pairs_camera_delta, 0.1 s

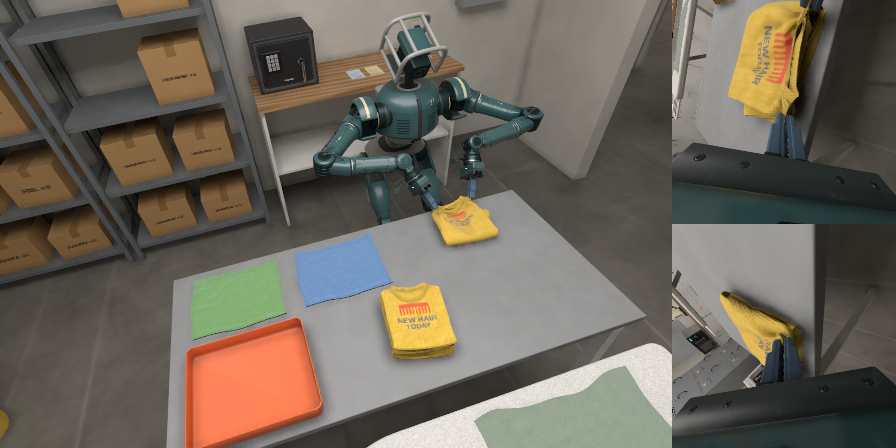R 377 -67 1469, 58 82 1, -14 9 99, 4. L 529 -111 1496, -6 99 -10, -14 9 99, 2. Base. Camera 1818, -9 -73 -68

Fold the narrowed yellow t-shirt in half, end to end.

R: position x=+0 y=+0 z=+1 rotation rx=-0.1 ry=+0.0 rz=+0.0 grip=-4 | L: position x=-1 y=-1 z=+1 grip=-2 | base forward=+0 left=+0 turn_left=+0.0
